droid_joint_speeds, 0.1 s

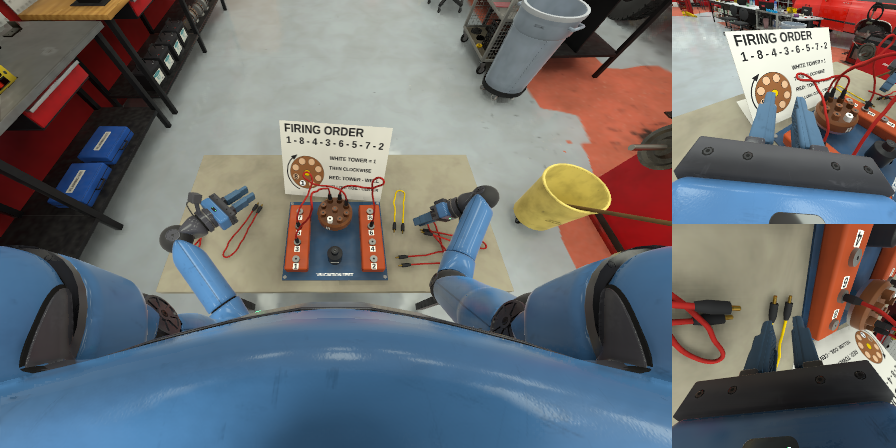R joints 31 17 80 37 -113 -34, 484 -313 84, 3 63 -77, -23 76 61, 23. L joints 40 -5 112 79 -84 102, 494 277 251, 75 -65 -14, -67 -74 -11, 23. Torso joints 806. Base. Head 0 63. Camera 94 0 832, 45 0 -89, 0 -100 0

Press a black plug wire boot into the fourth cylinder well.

[-0.02, -0.02, 0.14, -0.36, -0.03, -1.08, 0.76, 0.52, 0.16, 0.10, -0.49, -0.84, 0.28, 0.76, 0.000, 0.000, 0.000, 0.00, 0.00, 0.00]
